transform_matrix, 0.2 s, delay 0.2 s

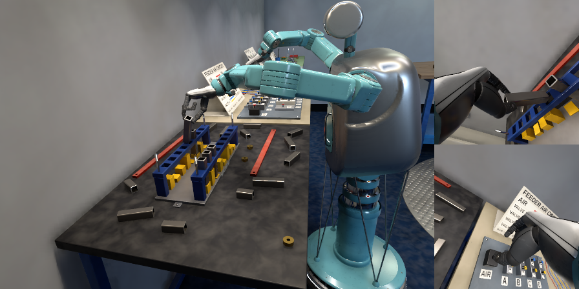R 517 -302 222, 0 0 -100, 94 -34 0, 28, tips 15 17 124, 15 76 125, 7 44 74. L 645 278 202, 33 39 -86, -92 -6 -38, 10, tips 15 -30 123, 15 -64 125, 6 -45 63. Base. Camera 243 1163 502, 30 -87 -39, -95 -29 -8
right matrix: 0.340 0.940 -0.004 0.517 0.940 -0.340 0.000 -0.302 -0.001 -0.004 -1.000 0.222; gripper: 0.028; thumb: 0.015 0.017 0.124; index: 0.015 0.076 0.125; middle: 0.007 0.044 0.074
left matrix: 0.199 -0.922 0.331 0.645 -0.917 -0.057 0.395 0.278 -0.345 -0.382 -0.857 0.202; gripper: 0.010; thumb: 0.015 -0.030 0.123; index: 0.015 -0.064 0.125; middle: 0.006 -0.045 0.063
base: 0.000 0.000 0.000

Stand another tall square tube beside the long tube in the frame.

right matrix: 0.341 0.940 -0.004 0.516 0.940 -0.341 0.000 -0.302 -0.001 -0.004 -1.000 0.222; index: 0.016 0.076 0.125
left matrix: 0.199 -0.922 0.331 0.640 -0.920 -0.060 0.387 0.283 -0.337 -0.381 -0.861 0.198; gripper: 0.000; thumb: 0.018 -0.057 0.112; index: 0.021 -0.035 0.112
